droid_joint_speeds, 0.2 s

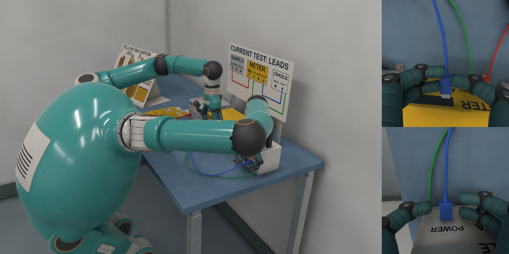R joints 106 100 -73 118 104 -83 -39, 441 -338 34, -3 5 -100, 15 99 4, 34, tips 0 -26 129, 12 25 130, -12 25 130. L joints 133 21 -71 81 101 -96 -6, 435 -136 107, 0 0 -100, 10 100 0, 8, tips 0 15 128, 12 -7 130, -12 -13 131. Torso joints 330. Base. Camera -331 -1010 668, 55 72 -43, 80 -60 1

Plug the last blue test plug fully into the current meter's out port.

[0.02, 0.00, 0.01, 0.00, 0.02, -0.03, 0.00, 0.73, 0.000, 0.000, 0.000, 0.000, 0.000, 0.000, 0.000, 0.000, 0.000, 0.00, 0.00, 0.00, 0.00, 0.00, 0.00, 0.00, 1.00, 0.000, 0.000, 0.000, 0.000, 0.000, 0.000, 0.000, 0.000, 0.000, 0.000, 0.000, 0.000, 0.00]
